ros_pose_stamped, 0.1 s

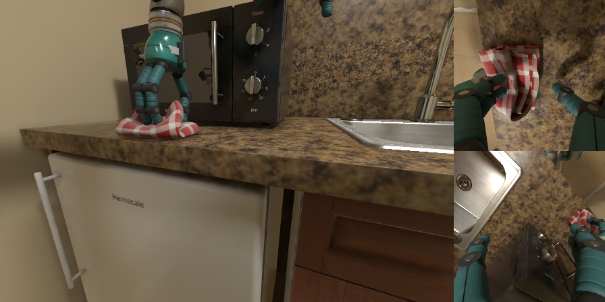R 480 -300 1149, 0 0 -100, 0 100 0, 126, tips 0 -75 146, 12 74 147, -12 74 147. L 563 -71 943, -5 5 -100, 71 -70 -7, 76, tips 0 47 145, 12 -46 146, -12 -45 146. Camera 183 -37 969, 89 -38 -26, -39 -92 0
right_pose: {position: {x: 0.4803, y: -0.2997, z: 1.1490}, orientation: {x: 0.000, y: 1.000, z: 0.000, w: 0.000}}
right_gripper: {position: 0.1261}
right_thumb: {thumb_x: 0.0000, thumb_y: -0.0749, thumb_z: 0.1456}
right_index: {index_x: 0.0115, index_y: 0.0736, index_z: 0.1467}
right_middle: {middle_x: -0.0115, middle_y: 0.0736, middle_z: 0.1467}
left_pose: {position: {x: 0.5629, y: -0.0714, z: 0.9425}, orientation: {x: -0.921, y: -0.388, z: 0.015, w: 0.032}}
left_gripper: {position: 0.0756}
left_thumb: {thumb_x: 0.0000, thumb_y: 0.0468, thumb_z: 0.1455}
left_index: {index_x: 0.0115, index_y: -0.0463, index_z: 0.1462}
left_middle: {middle_x: -0.0115, middle_y: -0.0455, middle_z: 0.1464}

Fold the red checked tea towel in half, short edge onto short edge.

right_pose: {position: {x: 0.4804, y: -0.2995, z: 1.1489}, orientation: {x: 0.000, y: 1.000, z: 0.000, w: 0.000}}
left_pose: {position: {x: 0.5646, y: -0.0733, z: 0.9415}, orientation: {x: -0.921, y: -0.388, z: 0.009, w: 0.013}}
left_gripper: {position: 0.0752}
left_thumb: {thumb_x: 0.0000, thumb_y: 0.0474, thumb_z: 0.1453}
left_index: {index_x: 0.0115, index_y: -0.0452, index_z: 0.1462}
